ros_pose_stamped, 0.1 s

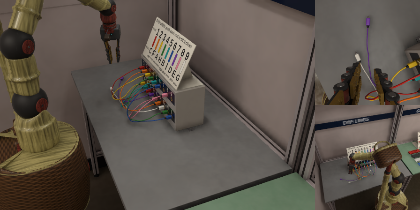R 457 373 1049, 7 16 -99, 92 -40 0, 24. Base. Camera 83 -1185 1737, 31 80 -52, 93 -38 -3
pose: {position: {x: 0.4569, y: 0.3735, z: 1.0487}, orientation: {x: -0.834, y: -0.546, z: -0.071, w: 0.047}}
gripper: {position: 0.0238}
base: {forward: 0.0000, left: 0.0000, turn_left: 0.000}

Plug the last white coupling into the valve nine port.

pose: {position: {x: 0.4415, y: 0.3846, z: 1.0161}, orientation: {x: -0.761, y: -0.643, z: -0.063, w: 0.059}}
base: {forward: 0.0001, left: 0.0000, turn_left: 0.000}
